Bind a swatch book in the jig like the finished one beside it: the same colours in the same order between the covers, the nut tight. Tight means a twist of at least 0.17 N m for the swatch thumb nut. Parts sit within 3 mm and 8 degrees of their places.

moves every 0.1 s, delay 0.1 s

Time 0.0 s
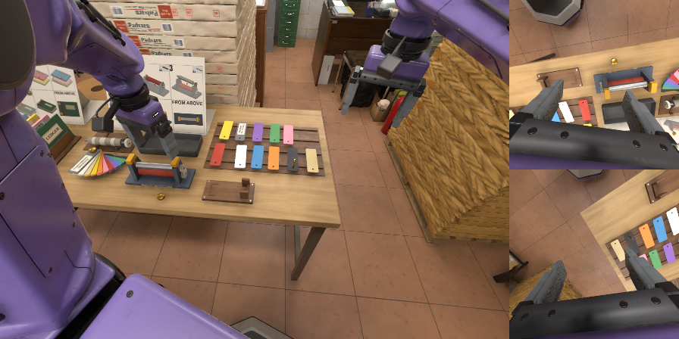C549 R565572347499600499409499541094e566527264 L441592346501600502410500543094e462501273 E525550

hold
B501500503
B503500510
B505500520
B508500531
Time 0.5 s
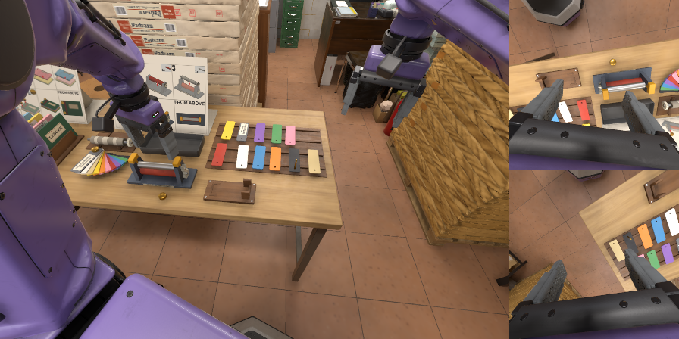C549 R564572347498600499409499541094e566527264 L441592346501600502410500543094e462502273 E525550

R498500501 L498501500 B511500541
B513501549
B515501557
R499500501 L499500500 B517501564
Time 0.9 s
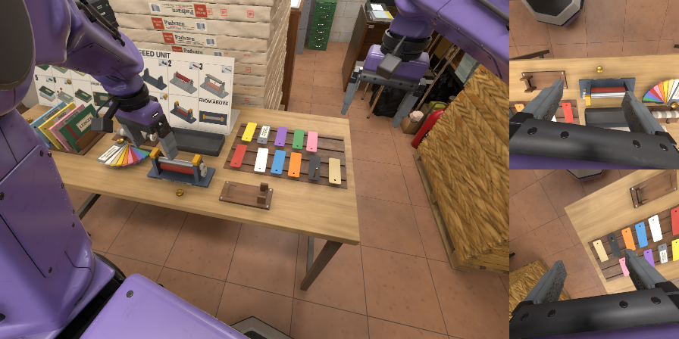C549 R564572347498600499409499541094e566527262 L441592346501600502410500543094e463501273 E525550

B519501570
R499500501 L499500500 B520501575
B521502579
B522502582
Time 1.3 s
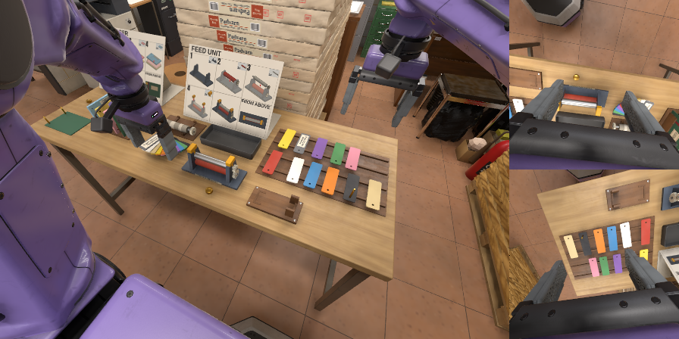C549 R564572347498600499409499541094e566528261 L441592346501600502410500543094e463501273 E525550

B522502581
B522502580
B522502580
B521502577
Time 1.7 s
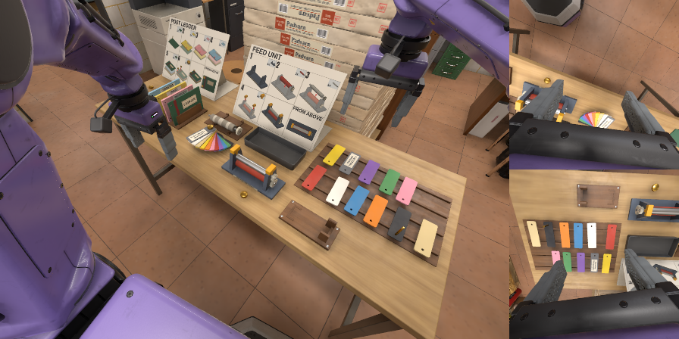C549 R564572347499600499409499541094e566528261 L441592346501600502410500543094e463501273 E525550

B520501573
B518501567
B516501562
B514501555
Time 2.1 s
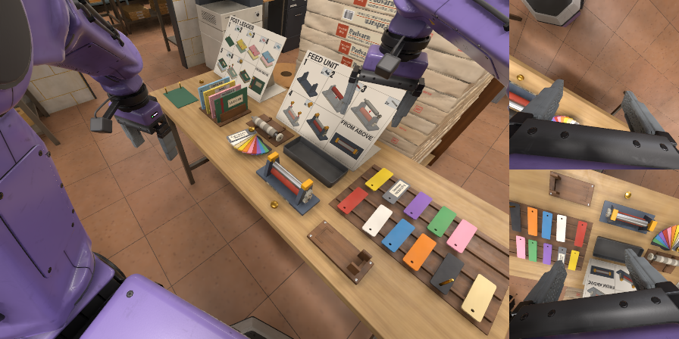C549 R564572347499600499409499541094e566528262 L441592346501600502410500543094e463501273 E525550

B513501546
R501500499 L501499500 B510501536
B507501527
B504500517
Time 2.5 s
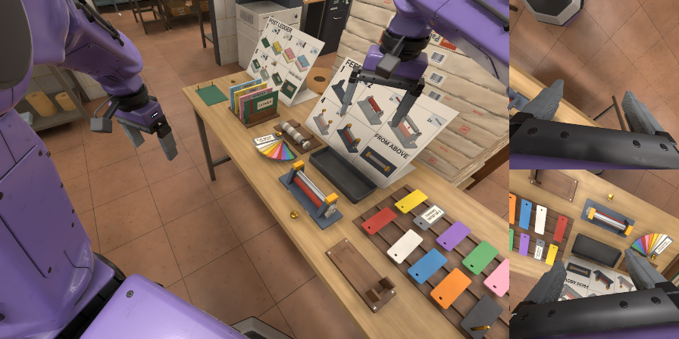C549 R564572347499600499409499541094e566528263 L441592346501600502410500543094e463501272 E525550

R502499498 L502499499
hold
hold
hold
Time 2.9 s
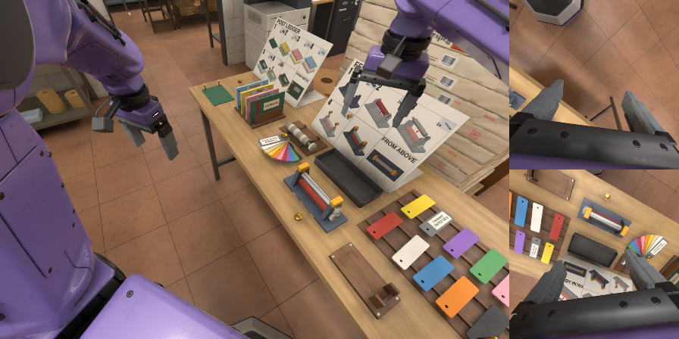C549 R565572347499600499409499541094e566527265 L441592346501600502410500543094e462501273 E525550

hold
R499500500
hold
hold
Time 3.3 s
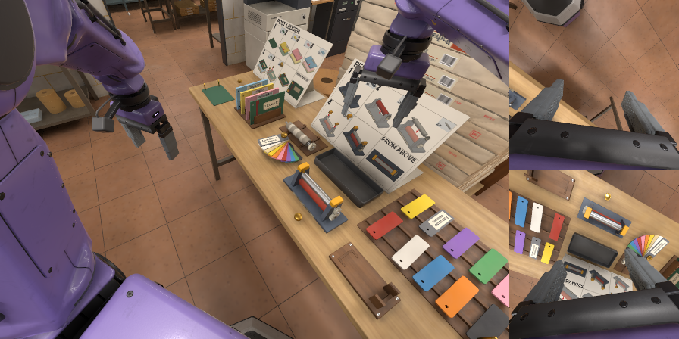C549 R565572347499600499409499541094e566527264 L441592346501600502410500543094e462501273 E525550

hold
hold
E498500
E483502
E455506
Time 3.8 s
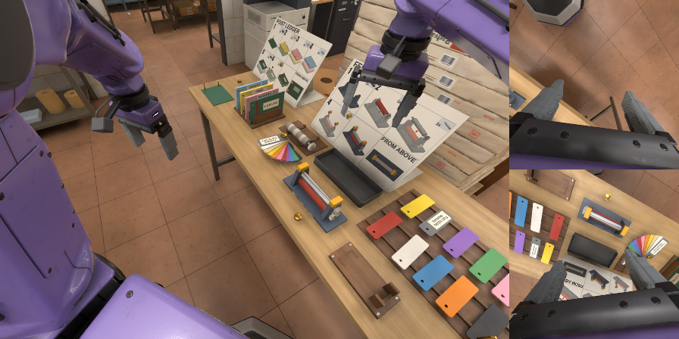C549 R564572347499600499409499541094e565527265 L441592346501600502410500543094e462501273 E525550

E420510
E390513
E371516
E367516
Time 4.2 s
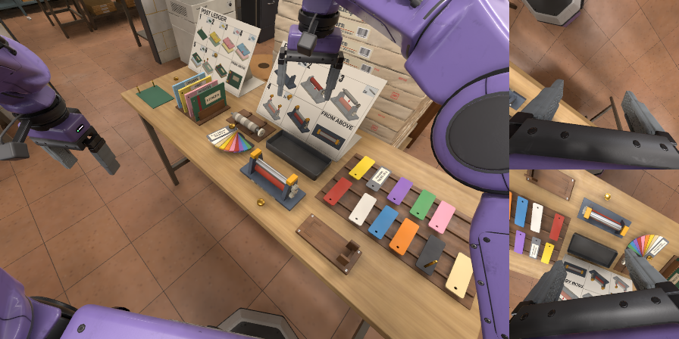C552 R521572362499600499400499508094e550526285 L405591320501600502401500510094e450501258 E505552

E378515
E403512
E439508
hold
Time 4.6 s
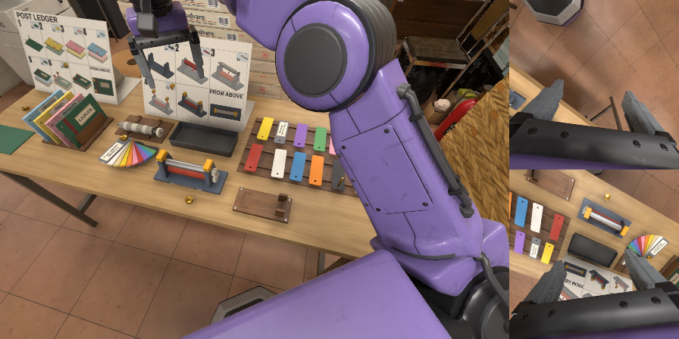C555 R455570357500600498408499460094e517525303 L373590264499600502408500461094e442499231 E477556

hold
hold
hold
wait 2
R510505500500502500464
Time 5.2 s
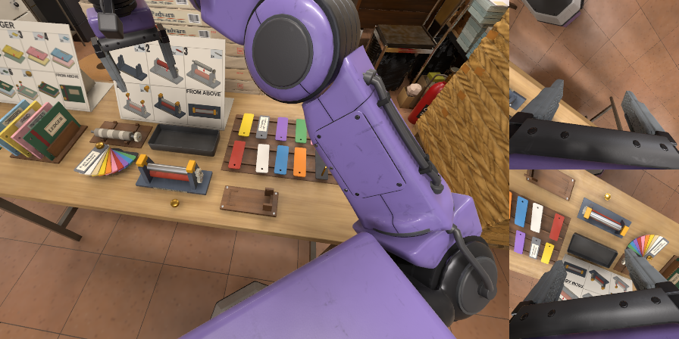C556 R447570354500600498411499454094e512525304 L371590256499600502411500455094e442499228 E473556

R521511500500503500500
R533517500500505500500
R541521500500506500500
R547524500500507500500
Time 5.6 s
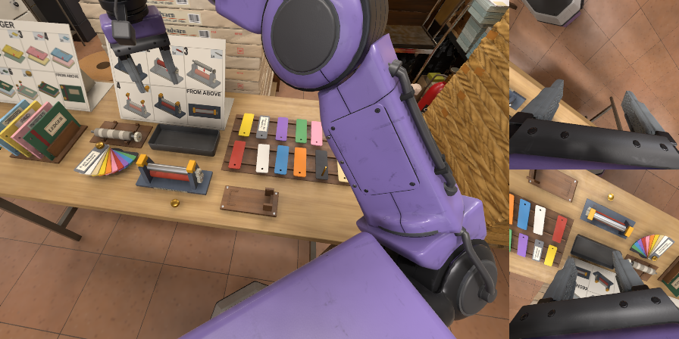C556 R452573354500600498410499456058e518520303 L372590256499600502411500455094e442499228 E473556

R550526501500508500500
R553528501500508500500
R555529502500508500500
R557530501500509499500
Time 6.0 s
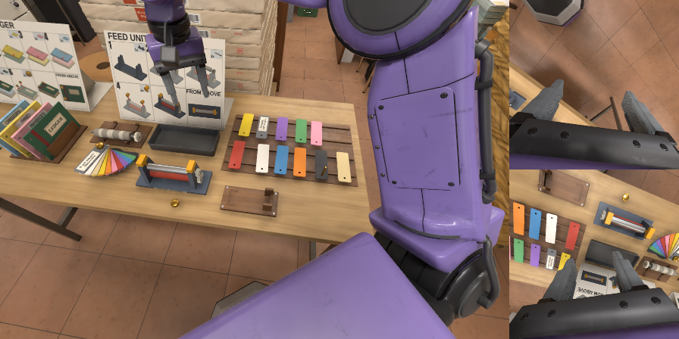C556 R470583354499600499406499466058e534509300 L371590256499600502411500455094e442499228 E473556

R557530500500509499500
R555530500499509499500e533492498
R552529500499508500500
R549528500499508500500
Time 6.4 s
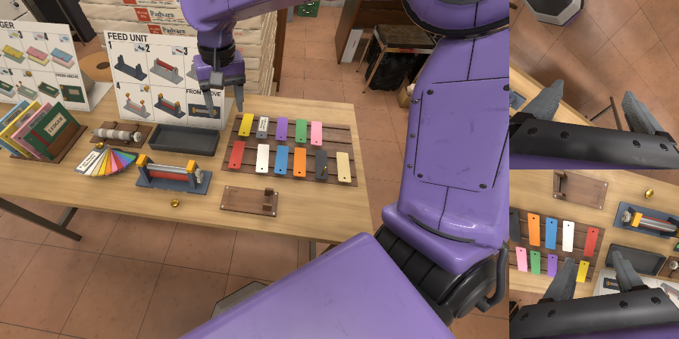C556 R489593354499600499403499476058e545506299 L371590256499600502411500455094e442499228 E473556

R546525500500507500500
R540522500500506499500
R533517499500505499500
R522511499
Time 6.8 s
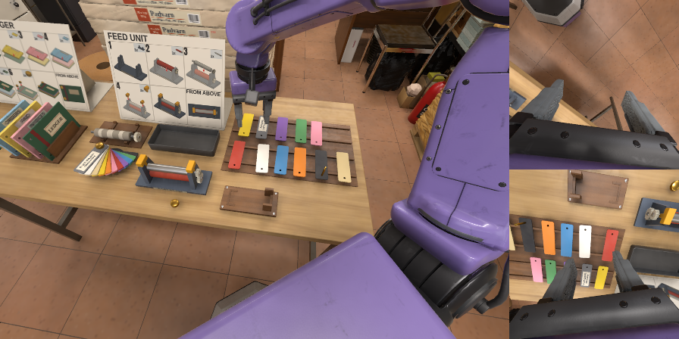C556 R503601354499600498402499483058e551505298 L371590256499600502411500455094e442499228 E473556

R511505500500502500500
hold
hold
hold
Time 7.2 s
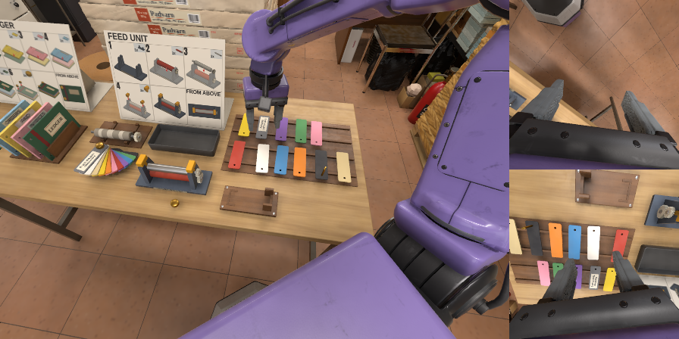C556 R508604354499600498401499486058e553505298 L371590256499600502411500455094e442499228 E473556

R510505500500502500500
R520511501500503500500
R532516501500505500500
R538519501500506500500
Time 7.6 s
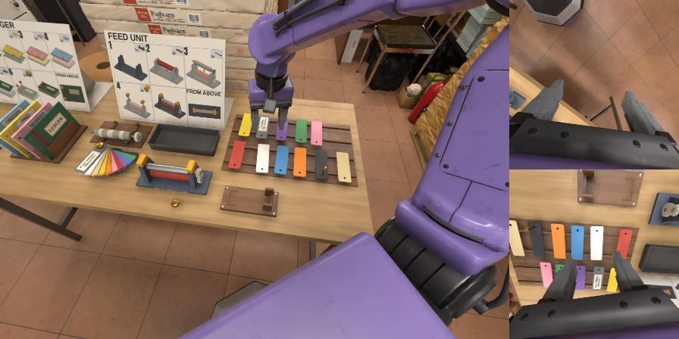C556 R512606354499600498401499488058e555505298 L372590256499600502411500455094e442499228 E473556

R544522501500507500500
R547524501500507500500e521503502
R550526501500507499500e522505503
R552527501500508499500
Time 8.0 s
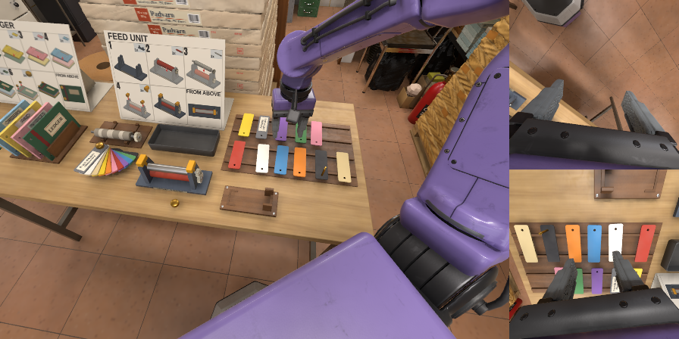C556 R527614354499600498400499496058e561506298 L371590256499600502411500455094e442499228 E473556

R552527501500508499500
R550526501500508500500
R548525501500508500500
R544523502501507500500
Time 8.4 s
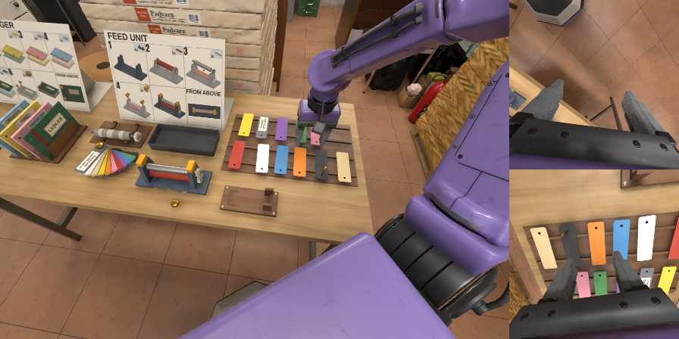C556 R544623355499600498400499505058e568508299 L371590256499600502411500455094e442499228 E473556

R539520501501506499500
R532516501500505499500
R521510500
R510505500
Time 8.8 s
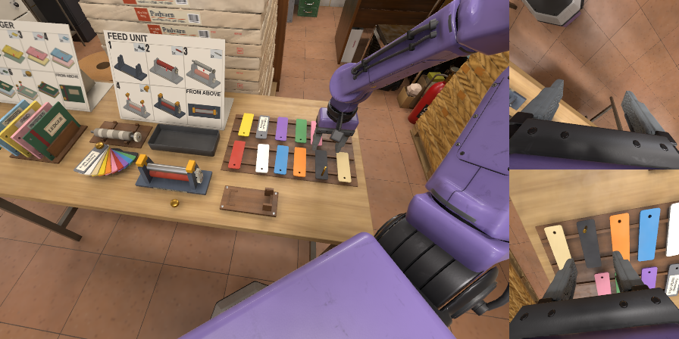C556 R558630355499600498401499513058e573511301 L371590256499600502411500455094e442499228 E473556

hold
hold
hold
R500505500
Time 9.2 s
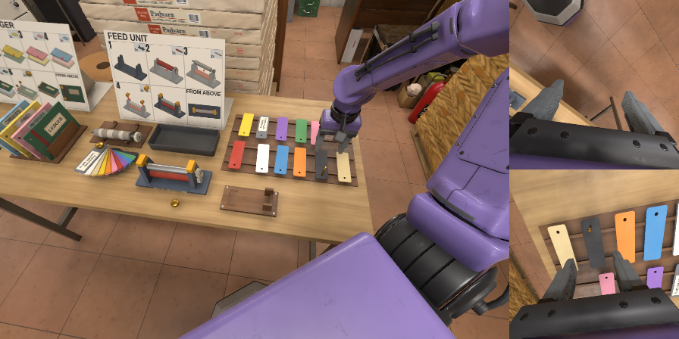C556 R558630355499600498401499513058e573511302 L371590256499600502411500455094e442499228 E473556

R500511500
R500518500e500508512
R499524500e499511515
R500529499e498513518
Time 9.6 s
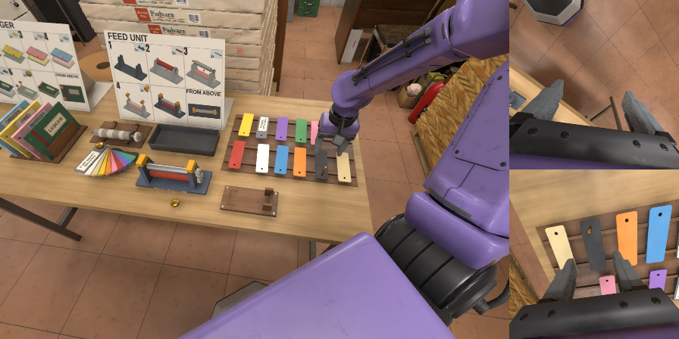C556 R558634355499600498401499513058e573512304 L371590256499600502411500455094e442499228 E473556

R500532498e495515520
R500532498501501500500e494515520
R500530499
R500525499
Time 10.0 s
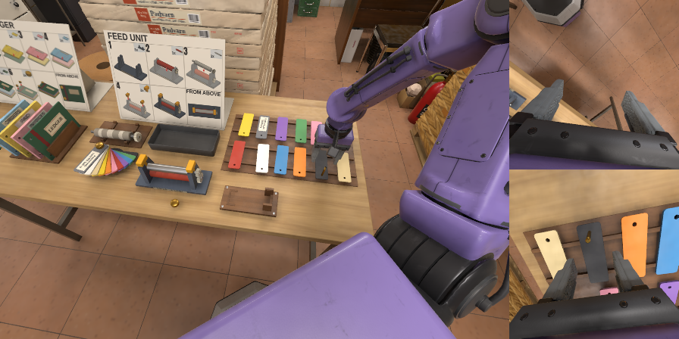C556 R558646354499600498401499514058e571518312 L371590256499600502411500455094e442499228 E473556

R500519499
R500512499
hold
hold
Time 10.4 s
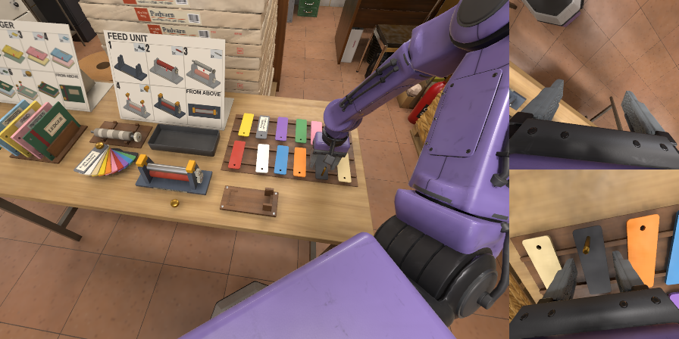C556 R558651354499600499401499514058e570521315 L371590256499600502411500455094e442499228 E473556

hold
R500500500500500500495
hold
hold
R500499500500500500495
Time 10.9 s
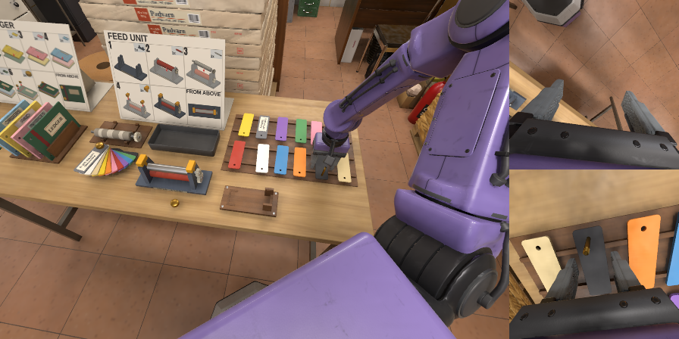C556 R558651354499600499401499514053e570521315 L371590256499600502411500455094e442499228 E473556

hold
R500500500500500500495
hold
R500500500500500500495
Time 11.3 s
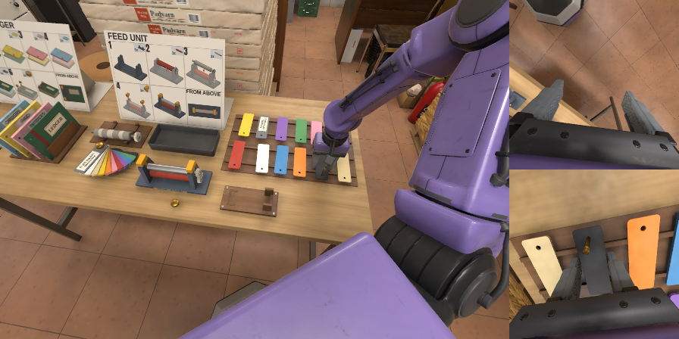C556 R558651354499600499401499514043e570521315 L371590256499600502411500455094e442499228 E473556

hold
R500499500500500500495
hold
hold
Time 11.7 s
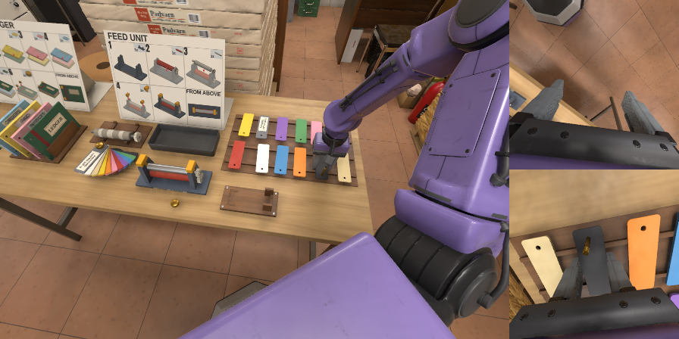C556 R558651354499600499401499514039e570521315 L371590256499600502411500455094e442499228 E473556

R500500500
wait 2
R500488499
R499475499
R496465498500504500500
R491462496500509500500
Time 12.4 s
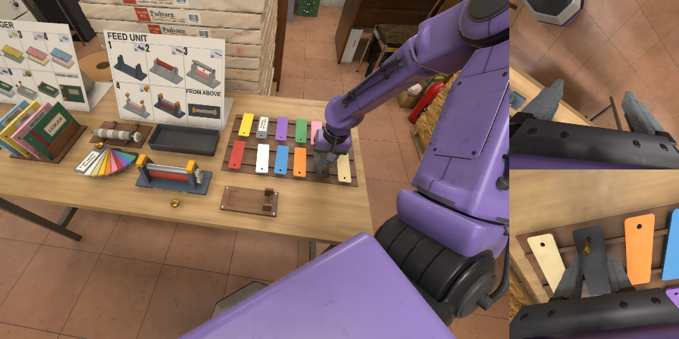C556 R558646354499600499401499514039e571519313 L371590256499600502411500455094e442499227 E473556

R485468494500514500500
R480476492499517500500
R475484490499519500500
R473490489499520500500
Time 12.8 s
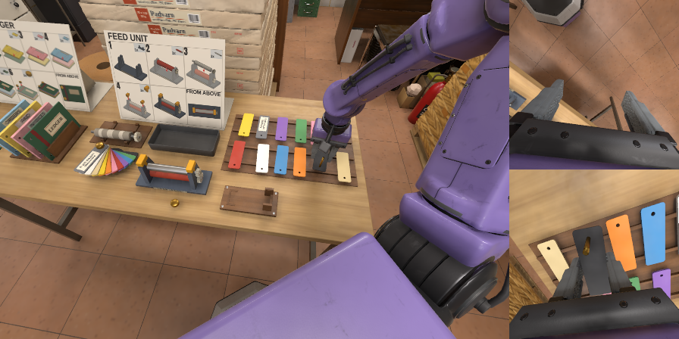C556 R553636352499600499404499530039e567512306 L371590256499600502411500455094e442499228 E473556

R472493489500521500500
R472495488500522500500
R473497488500522501500e477494494
R473498488500522501500e478495494
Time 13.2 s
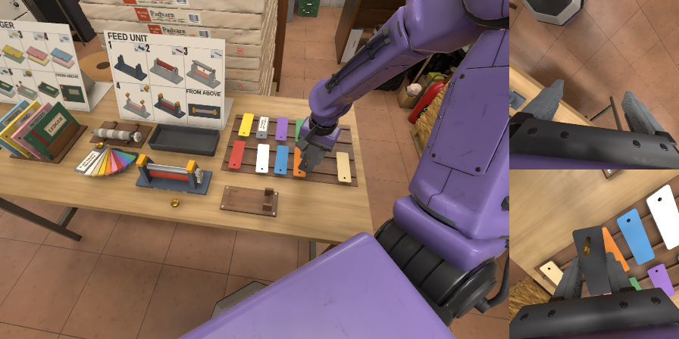C556 R544634348499600499415500552039e558508303 L371590256499600502411500455094e442499228 E473556

R473499488500522501500e477496494
R473499489500523500500e475497493
R473499489500523500500e474498492
R473499489500522500500
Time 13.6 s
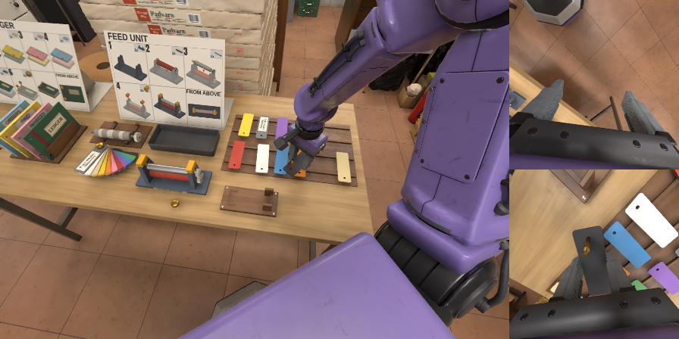C556 R533633343499600500434499575039e547507300 L371590256499600502411500455094e442499228 E473556

R474499489500521500500
R474499489500521500500
R474500489500520501500
R473501489500520501500
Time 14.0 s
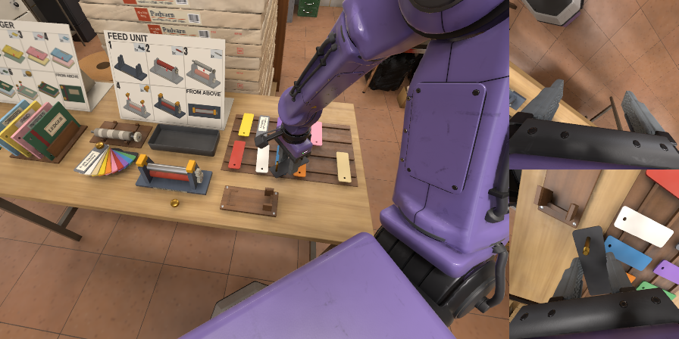C556 R524633339499600500455499589039e538506296 L371590256499600502411500455094e442499228 E473556

R473501489500519501500
R473500489500517500500
R472500488500515500500
R473501488500513500500
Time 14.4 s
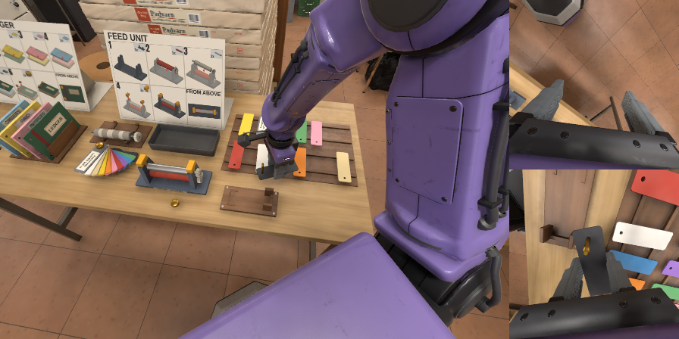C556 R516633336499600501472499596039e532507294 L371590256499600502411500455094e442499228 E473556

R480501491500509500500
hold
hold
hold
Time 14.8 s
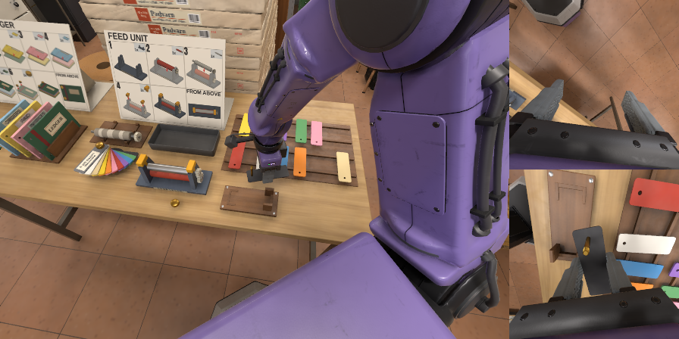C556 R509633333499600501482499598039e527507291 L372590256499600502411500455094e442499228 E473556

hold
hold
R495501496500503500500
R490503492500507500500
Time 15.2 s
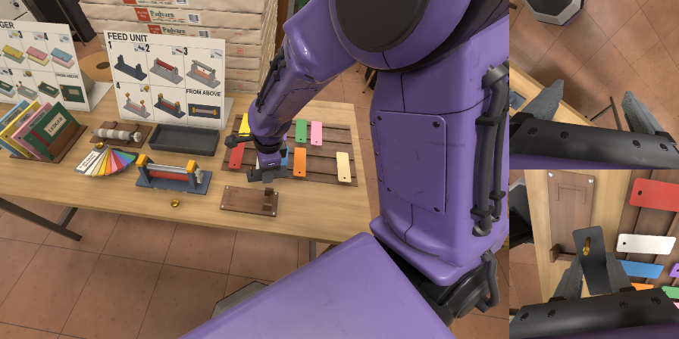C556 R509633333499600501482499598039e527507291 L371590256499600502411500455094e442499228 E473556

R484506487500511500500
R479508483500514501500
R476509479500516501500e485504493
R476509478500516501500e488504494
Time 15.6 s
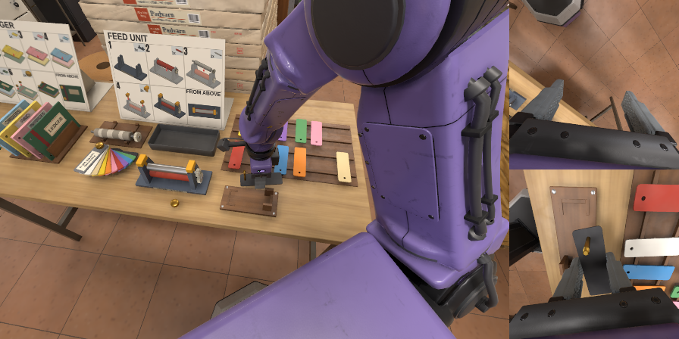C556 R503636329499600501495499600039e522508288 L371590256499600502411500455094e442499228 E473556

R479507481500515500500e492503497
R484506485499511500500e496503499
R490503491500507500500e498502501
R495502496e500501501
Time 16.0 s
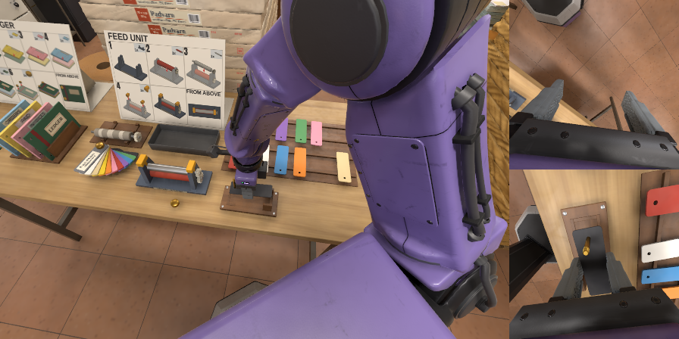C556 R496638323499600501511499599039e519509287 L372590256499600502411500455094e442499228 E473556

R498500499e500500501
hold
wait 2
R501503499
R501506499499501500500
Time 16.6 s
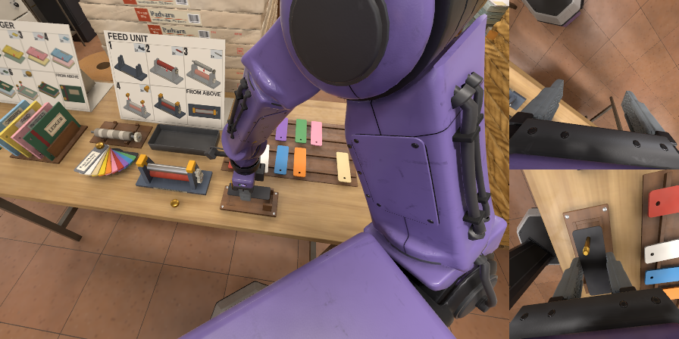C556 R495638322499600501513499599039e519510287 L371590256499600502411500455094e442499228 E473556

R501511498
R500514499
R500516499
R500516500
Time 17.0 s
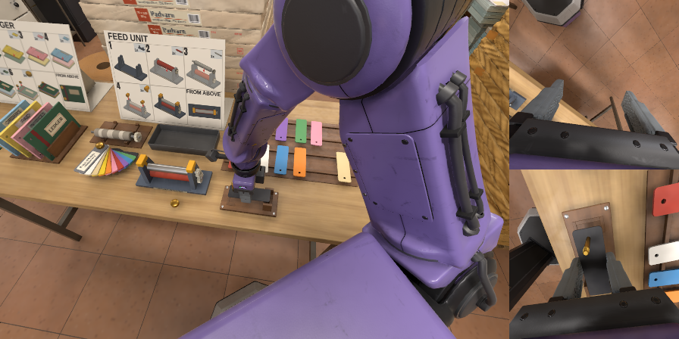C556 R496642321499600500514500599039e518511289 L371590256499600502411500455094e442499228 E473556

R500514500
R500511499
hold
R500503499
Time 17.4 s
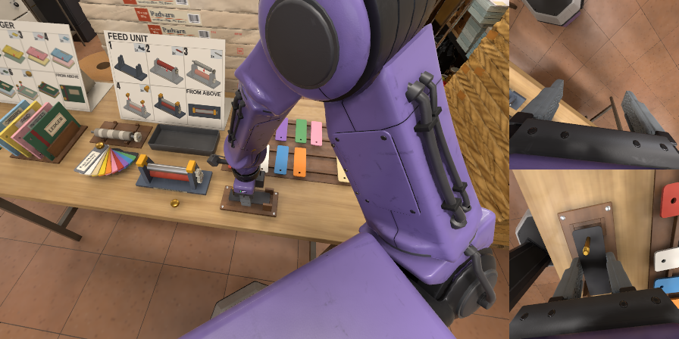C556 R496647321499600500514500599039e515514292 L371590256499600502411500455094e442499228 E473556

hold
hold
hold
R500501500500500501500
R500502500
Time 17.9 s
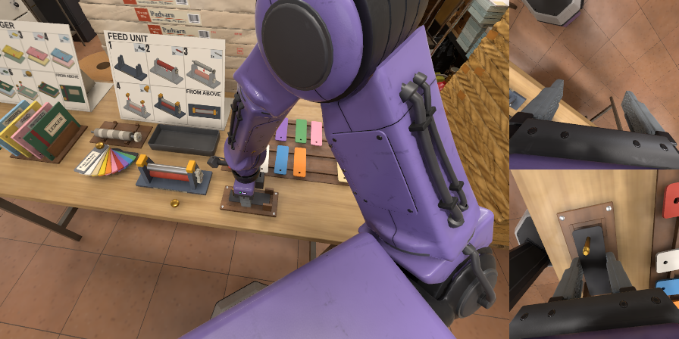C556 R496647321499600501514500599039e515515292 L371590256499600502411500455094e442499228 E473556

R500504501
R501506501
R501507501
R501507500
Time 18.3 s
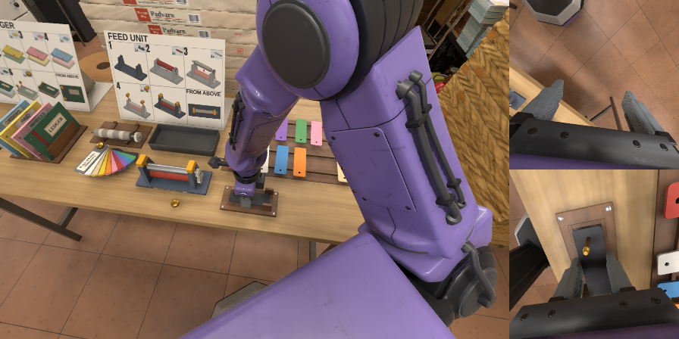C556 R496649322498600500514500599039e515516294 L371590256499600502411500455094e442499228 E473556

R500506500
R500505500
hold
hold
